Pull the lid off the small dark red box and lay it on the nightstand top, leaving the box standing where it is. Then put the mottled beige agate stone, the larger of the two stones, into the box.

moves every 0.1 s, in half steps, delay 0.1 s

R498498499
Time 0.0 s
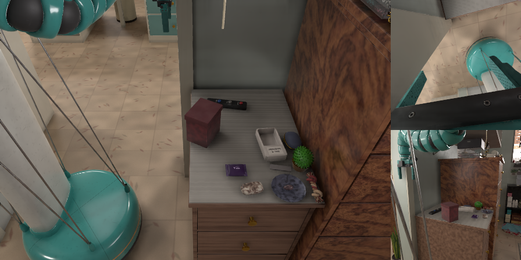C543 R473610510500600500500500400110e444552464

R501512494501496498500e487514502
R506530485500488496500e470536503
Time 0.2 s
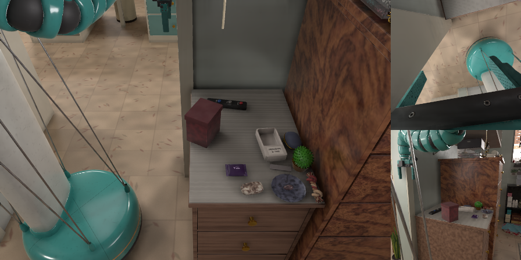C543 R473610510500600500501500400110e444552464

R509552477501480494500e454554503
R509566468501474491500e442564503
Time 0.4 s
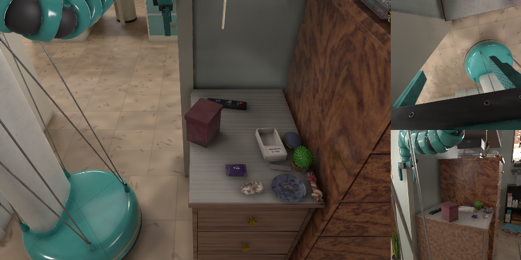C543 R474614509502600501506500400110e441555465

R512576460500470488500e436572502
R517582452500466488500e440582500
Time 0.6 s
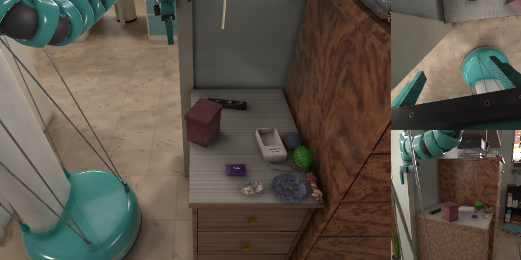C543 R475622505504600501516501401110e436562465

R524580442503464488500e451584492
R530570432504462486500e458574478
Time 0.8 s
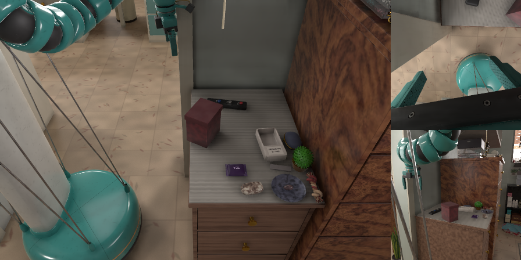C543 R477630500508600503529501404110e430570465

R531560423504462486500
R530548420504464489500
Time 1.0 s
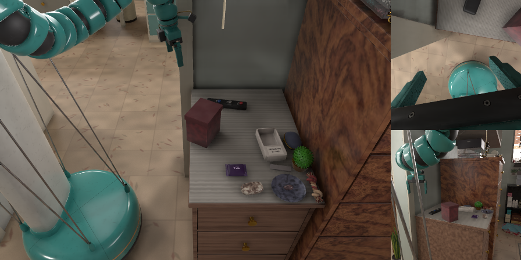C543 R480637492512599506542501409110e426578462

R533530415504466489500
R537518408504468489500e497522457
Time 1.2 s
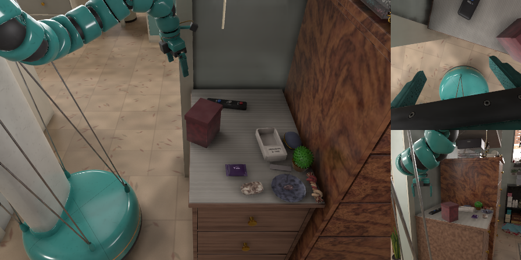C543 R483642484514599510553501415110e423584459

R538512407506470490500e507516456
R539512405505472491500
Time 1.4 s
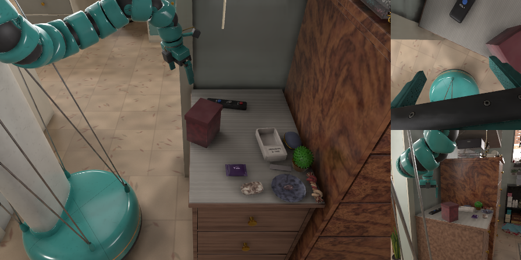C543 R487644474516598514562501422110e423586454

R542510404505472491500
R541508406507470492500e536512447
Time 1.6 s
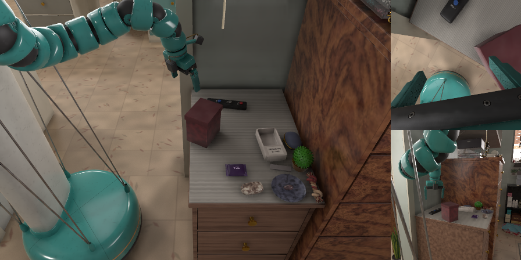C543 R491645463518597518570500429110e425588449

R538508407507470492500e541506445
R538506411506472494500e548510442
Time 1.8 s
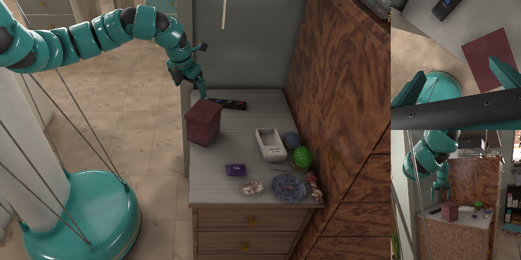C543 R496646453518596523578501437110e428590443

R534504422506476494500e546506448
R524504440505482496500e537496461
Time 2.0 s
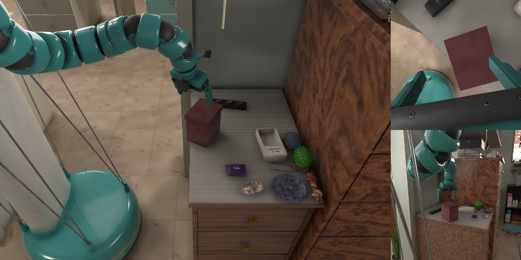C543 R500647444518595527584500445110e433591437

R513502461504488498500e524496475
R503500483
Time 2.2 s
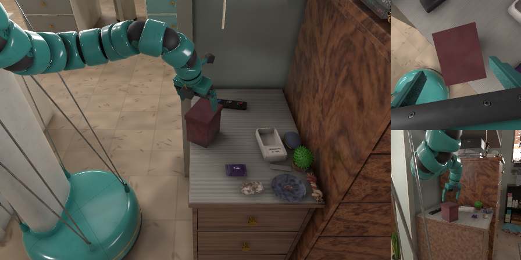C543 R502647438517594530587500450110e437591433

R500498496500498500500
hold
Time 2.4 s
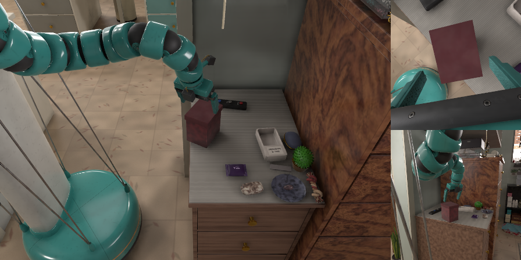C543 R502648437517594530588500452110e438591431

hold
hold
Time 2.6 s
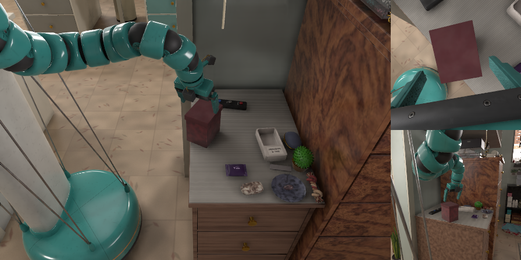C543 R502647437517594530588500452110e439591431

hold
hold
R496498502
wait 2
